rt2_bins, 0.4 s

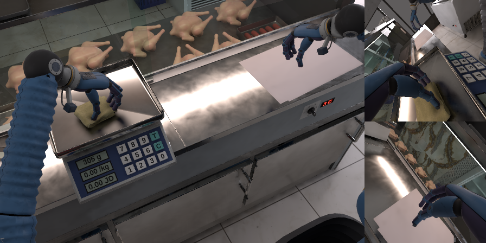R 669 -275 135, 8 2 -100, 96 26 9, 30, tips 15 19 145, 23 64 142, 6 64 142, -11 65 137. L 726 367 154, 0 0 -100, -21 98 0, 49, tips 15 -10 144, 23 -74 142, 6 -74 142, -11 -74 138. Camera 46 425 898, 57 -26 -78, -44 -90 -2

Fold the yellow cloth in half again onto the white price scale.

0 128 128 128 128 128 128 189 128 128 128 128 128 128 128 128 128 128 128 128 126 131 161 128 128 129 141 128 128 128 128 128 128 128 128 128 128 128 128
